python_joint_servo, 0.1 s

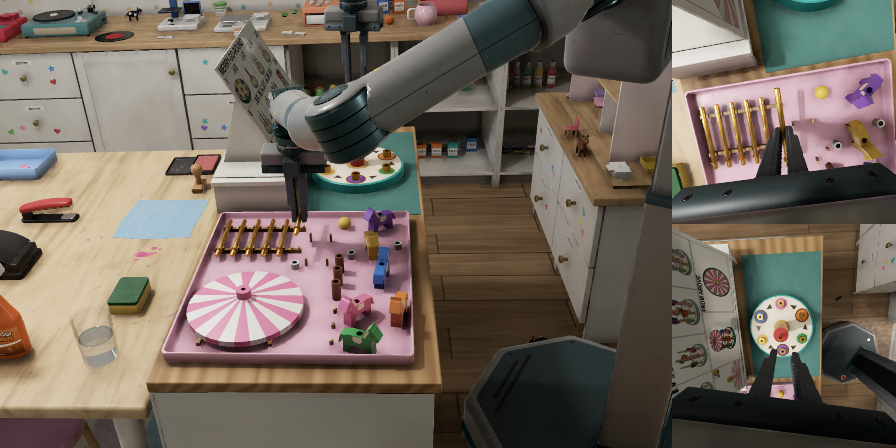R joints 74 11 -73 84 -107 101 140, 640 5 1029, 0 0 -100, -95 -32 0, 26. L joints 54 53 -75 96 69 -73 160, 581 347 837, 4 -8 -100, -88 -47 0, 9. Torso joints 824. Base. Camera -223 1376 1570, 49 -71 -50, -84 -54 -5
right.servo_j([1.298, 0.196, -1.278, 1.458, -1.873, 1.770, 2.441])
right.gripper.move(0.026)
left.servo_j([0.938, 0.926, -1.305, 1.674, 1.196, -1.276, 2.797])
left.gripper.move(0.009)
torso.move(0.824)
base.move(0.000, 0.000, 0.000)

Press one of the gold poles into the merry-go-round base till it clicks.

right.servo_j([1.307, 0.180, -1.305, 1.488, -1.857, 1.761, 2.285])
left.servo_j([0.896, 1.016, -1.230, 1.780, 1.297, -1.138, 2.727])
left.gripper.move(0.000)
